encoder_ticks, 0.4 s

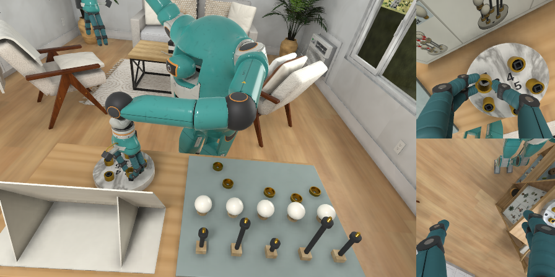R joints -21 135 45 106 131 -87 -54, 353 -305 325, 0 0 -100, 0 100 0, 126, tips 0 -75 146, 12 74 147, -12 74 147. L joints 79 56 -71 92 -93 85 -17, 493 209 74, 0 0 -100, 35 -94 0, 19, tips 0 17 145, 12 -18 146, -12 -19 146. Torso joints 487. Base. Camera 697 740 646, -56 -55 -62, -75 65 10
1814,3578,2561,3249,3541,1062,1436,126,0,-75,146,12,74,147,-12,74,147,2945,2690,1243,3100,988,3011,1854,19,0,17,145,12,-18,146,-12,-19,146,487,0,0,2048

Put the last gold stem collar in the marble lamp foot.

1814,3578,2561,3249,3541,1062,1436,126,0,-75,146,12,74,147,-12,74,147,2936,2685,1238,3097,980,3002,1853,4,0,2,138,12,-6,142,-12,-6,141,487,0,0,2048
